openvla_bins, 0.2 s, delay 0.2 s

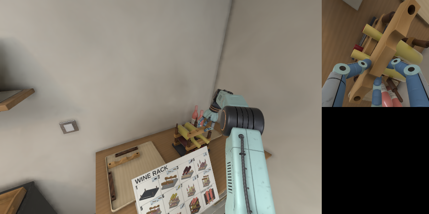R 299 148 811, -24 84 48, -45 -54 71, 29, tips 0 -17 147, 18 18 148, -19 16 148. Base. Camera 743, 0 -90 -44

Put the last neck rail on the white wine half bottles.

128 131 130 128 128 128 26 128 128 128 128 128 128 128 128 128 128 128 128
